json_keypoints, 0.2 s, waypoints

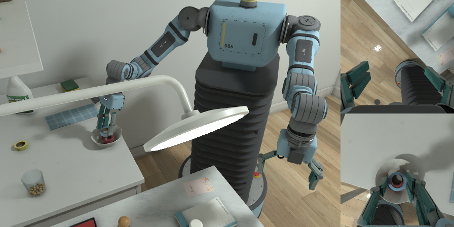R 430 -423 815, 30 -16 -94, -48 -88 0, 43. L 553 212 901, 0 0 -100, 0 -100 0, 120. Camera 1160 95 1507, -76 -27 -59, -33 94 0
{"right": {"points": [394.8, -403.6, 928.3, 445.6, -395.0, 815.4, 415.2, -450.7, 815.3]}, "left": {"points": [552.7, 211.8, 1021.4, 552.6, 141.9, 901.4, 552.6, 281.9, 901.5]}}

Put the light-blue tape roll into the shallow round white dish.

{"right": {"points": [394.6, -403.5, 912.2, 443.2, -399.1, 799.3, 417.8, -446.5, 799.3]}, "left": {"points": [553.0, 211.9, 1022.3, 552.9, 142.0, 902.3, 552.9, 282.0, 902.3]}}
